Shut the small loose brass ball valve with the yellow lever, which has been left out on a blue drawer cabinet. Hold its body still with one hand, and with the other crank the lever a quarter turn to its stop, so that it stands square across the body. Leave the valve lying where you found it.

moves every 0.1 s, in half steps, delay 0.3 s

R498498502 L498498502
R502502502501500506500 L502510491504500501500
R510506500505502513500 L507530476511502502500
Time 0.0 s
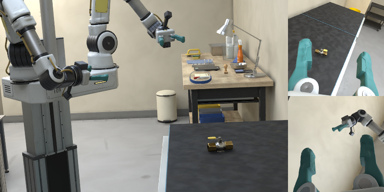C511 R457558662565507576428471564072e388490650 L525540715529517406404505471072e458473753

R522512497509506523500 L515552458519504502500
R533518492511508530500 L525568445526504504500
R537524492514510536500 L529576436530504506500
R537526492515510538500 L528582432530504506500
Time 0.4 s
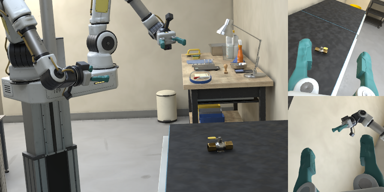C511 R459560662565510575432463564072e389490650 L527546710528524407404506473072e462473755

R537524490514512536500 L524582433530504504500
R536522488514514536500 L522580434528504504500
R536520488514516536500 L522578434528504506500
R536520488514516534500 L524578435528504506460
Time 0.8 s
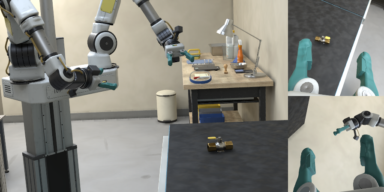C511 R467565660566519572449441562072e394491649 L533563696523543413403507478072e477477759

R536520486514516534500 L527578437528504504460
R536520486514516534500 L527580437528506504460e572556465
R536520486514518534500 L527578437528506506500
R536520486514520534500 L530578434528506506500
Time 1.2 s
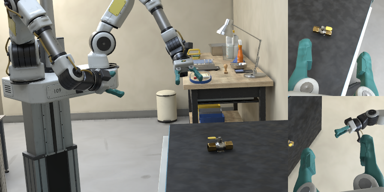C511 R475570657568529568472424559072e400493649 L539579683517559421402507484072e494487755

R537520483513520532500 L530578434528506504460
R537520483515520531500 L527582437530508504467
R535522484515522531500 L523578439530508506500
R536520486513524530500 L521564446526506506500
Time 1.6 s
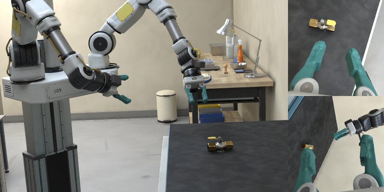C511 R484574654568538563499415553072e405494649 L545596669510574433401504490032e505499741

R532518489512522526500 L515546458521504503500
R527516492511520522500 L509532469517504502500
R519512494508516517500 L506518482513504501500
R512508497505510511500
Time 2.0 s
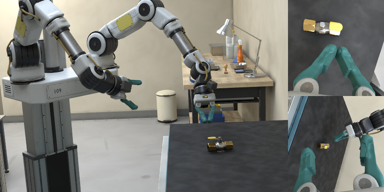C511 R492579650568546557525412541072e411497650 L550610658503585447400501496000e504512720

R506504499502506508500
hold
R498498500500502500500
L498498500
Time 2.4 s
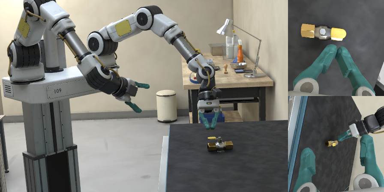C511 R495582649568550553536414535072e414498650 L551613655501588452400500498000e503516715

hold
hold
hold
R497498503 L497496503
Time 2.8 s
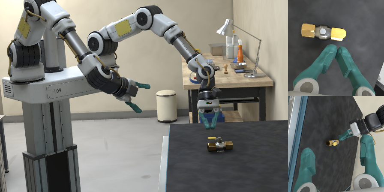C511 R496582649568550553537414535072e414498650 L551613655501588452400500498000e503516715

hold
R497496503 L497496503
hold
R497498503
hold
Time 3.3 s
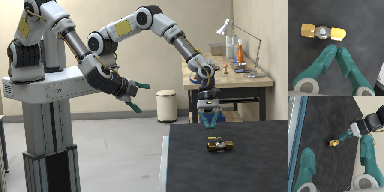C511 R495581649568550553537414535072e413498651 L551613655501588452400500498000e502515715

L497500503
L489508507
L482520510
L480538511
L483552508498498500500
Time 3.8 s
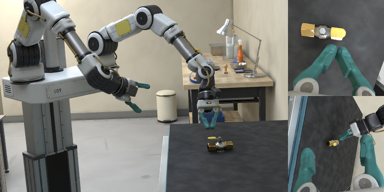C511 R495581649568550553537414535072e413498651 L550613656501588452400500498000e503515715

L489550505
L494542499
L495532497
L497522495
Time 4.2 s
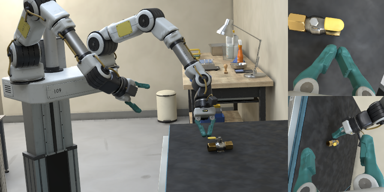C511 R495581649568550553537414535072e413498651 L547623657501587451400500497000e505520716

L499510488
L498502484
L498498480500492498500
L495498479498484498500
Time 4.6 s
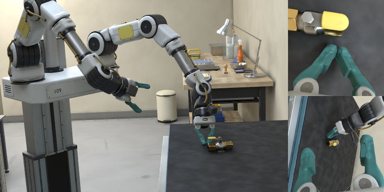C511 R495581649568550553537414535072e413498651 L547628655501587451400500497000e506525714

L492496475498476498500
L494496473498470498500
L497498470496468499500
L500500471496466499500
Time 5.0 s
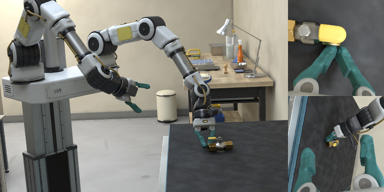C511 R495581649568550553537414535072e413498651 L547628650506587451401500487000e504526712

L504498472496466499500
L510496473498466498500
L513496477498466498500
L514498478497468497500
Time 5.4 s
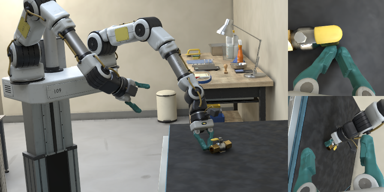C511 R495581649568550553537414535072e413498651 L547628644518585451407500464000e500526707

L514498482497472497500
L515498486497476497500
L513498493498482498500
L508494498498488498500
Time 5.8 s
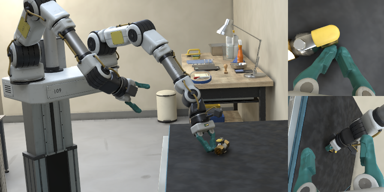C511 R495581649568550553537414535072e413498651 L551628639530584455417500444000e493530700

L498488502
L491480506498504500500
L488468511496514501500
L491460514494524501500
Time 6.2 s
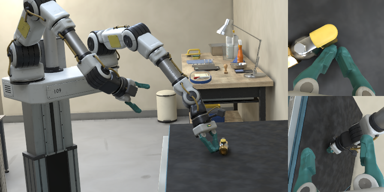C511 R495581649568550553537414535072e413498651 L553627638534584457422500437000e490531698

L498460517492530502500
L507464521488534501500e562480566
L515472523486534501500e561494570
L522476524485534499540e553508562
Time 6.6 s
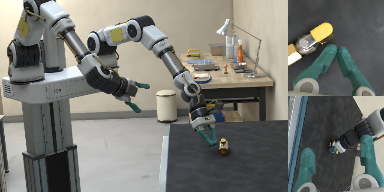C511 R495581649568550553537414535072e413498651 L551621640527582450414497448000e497523705

L521482522483534498540e542518550
L521486522483534498540e536526543
L519488518481534496540
L518490516480532494540
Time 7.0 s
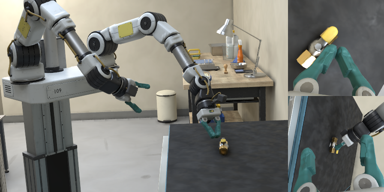C511 R495581649568550553537414535072e413498651 L555616644515576437405494470000e508523718

L513492513480530494540
L510492510480528494532
L506492507480524494500
L503492505482520494500
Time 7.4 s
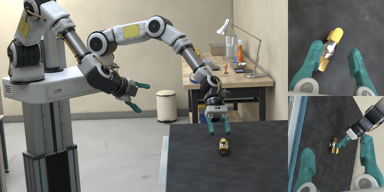C511 R495581649568550553537414535072e413498651 L559614647502567426400495493056e513529725

L499494504487514495500
L496494501491508496500
L496496501
hold
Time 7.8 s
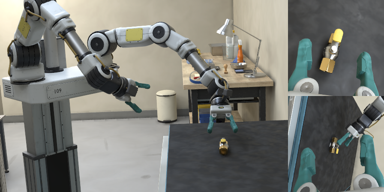C511 R495581649568550553537414535072e413498651 L561613648493558419400499508072e516535729

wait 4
L494498499
hold
L496496501500502500500
hold
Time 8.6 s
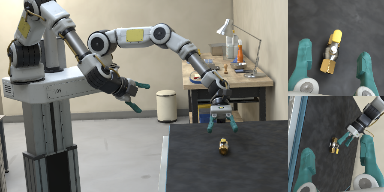C511 R495581649568550553537414535072e413498651 L561613648493557418400500509072e516535729

hold
L498500500500500500486
L499512506500504500500
L500526510500508500500
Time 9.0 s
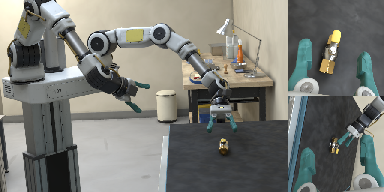C511 R495581649568550553537414535072e413498651 L560613648492557418400500510072e516535729

L501544512500508500500
L502554510502508500500
L501548506
L498534502500502500500
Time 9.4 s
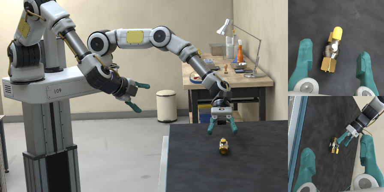C511 R495581649568550553537414535072e413498651 L561617649489557419401500513058e516542728

L497522503
L495514503
L497506503
hold
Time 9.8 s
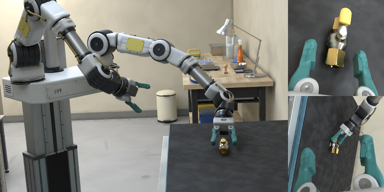C511 R495581649568550553537414535072e413498651 L562627650486557419401499517058e514553726

hold
hold
L496496501500500498460
L496496501500500498460
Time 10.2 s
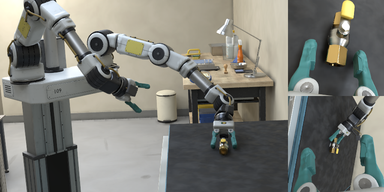C511 R495581649568550553537414535072e413498651 L562628650486557419401499516058e514554726

L496498501500500500460
hold
L496498501500500500460
L496496501500500500469
hold
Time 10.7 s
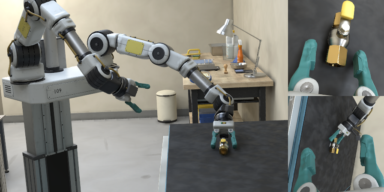C511 R495581649568550553537414535072e413498651 L562628650486557419401500516044e513554726

hold
R502500500503502503500 L497492503
R508506498504508509500 L497486503500500498500
R515512495508516517500 L495478503499502496500
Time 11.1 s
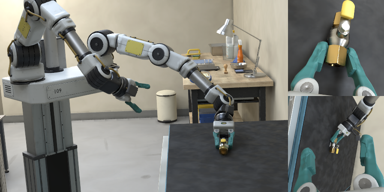C511 R495581649568550553537414535072e413498651 L562628650486557419401499517025e513554726

R522516489511522522500 L489470505501504494500
R525514484512526526500 L481464506502508489500
R525512482512530526500 L471462509504512483500
R522512481512530524500 L463466510505516478500
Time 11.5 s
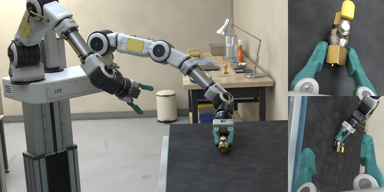C511 R499584648568555549549417525072e416499652 L561625650487558420402502518025e515548727

R520512479514532524500 L457470510504520474500e503442514
R520512481514532524500 L457476510506522474500e501452512
R522514481511532522500 L457480510506524474500
R525516484511534520460 L461482509506524474500
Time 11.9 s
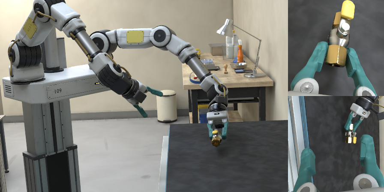C511 R504587644566563541567426506072e421500654 L555619652488563423405516528025e516534730

R527516486511534520460 L465484510506524474500
R530518489511536520460 L469484509506522474500
R534522494510536518460 L475486506505520478500
R537526500510536516500 L480488504504516483500
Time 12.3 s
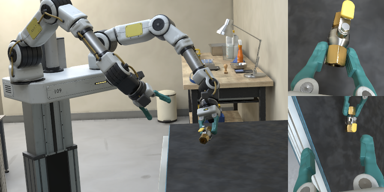C511 R510591640564570532576438483070e427503657 L548616654488569428416531544025e515525732

R540530505510536516500 L482490504503514487500
R541530511509534514500 L484490504502510491500
R538528514509530510500 L490490502501508494500
R532522513506524507500 L494494501501504496500
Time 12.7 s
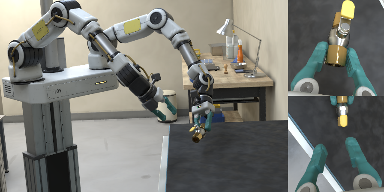C511 R518596639562576521576450459030e434507662 L544614655489573432426540555025e513520732

R523516511503516505500 L494496501
R512508509500510502500
R503502505
R498498500500502500500
